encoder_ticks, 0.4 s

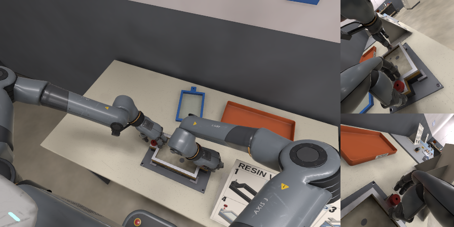R joints 90 50 -108 107 -108 89 -25, 442 -174 944, 0 0 -100, 23 -97 0, 46, tips 17 15 123, 26 78 124, 6 78 124, -13 40 66. L joints 77 67 -99 124 90 -27 -22, 445 64 944, 1 0 -100, -7 100 0, 46, tips 17 -15 124, 26 -78 124, 6 -78 124, -13 -40 66. Torso joints 748. Base. Camera 156 -164 1699, 50 24 -83, 39 -92 -3
3078,2617,818,3269,824,3062,1764,46,17,15,123,26,78,124,6,78,124,-13,40,66,2920,2814,919,3460,3074,1745,1802,46,17,-15,124,26,-78,124,6,-78,124,-13,-40,66,748,0,0,2048

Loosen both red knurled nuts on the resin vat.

3009,2595,878,3110,1016,3142,1992,46,17,15,123,26,78,124,6,77,124,-13,40,67,2845,2695,1107,3279,3379,1391,1216,46,16,-15,124,26,-77,124,6,-78,124,-13,-40,67,746,0,0,2048
